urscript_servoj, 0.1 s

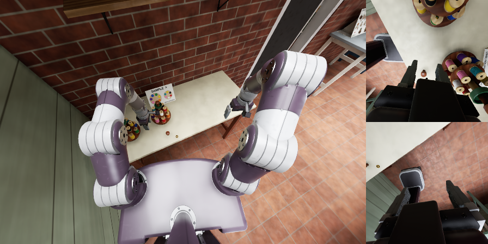R joints 25 12 31 100 0 37 -25, 385 -340 1132, 0 0 -100, 0 -100 0, 94. L joints 0 43 33 82 -2 21 84, 466 195 961, 1 2 -100, 99 -13 1, 48. Torso joints 881. Base. Camera 10 -7 1741, 51 -5 -86, -10 -100 0
servoj([0.4356, 0.2079, 0.5465, 1.7438, -0.0018, 0.6433, -0.4342]) # right
rq_move(0) # right
servoj([0.0086, 0.7488, 0.5840, 1.4316, -0.0424, 0.3667, 1.4679]) # left
rq_move(125) # left
set_torso([0.881])
set_base([0.000, 0.000, 0.0000])

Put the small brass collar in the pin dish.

servoj([0.4361, 0.2085, 0.5464, 1.7432, -0.0002, 0.6436, -0.4361]) # right
servoj([-0.1197, 0.7772, 0.6039, 1.4249, -0.0169, 0.3302, 1.5752]) # left
rq_move(142) # left
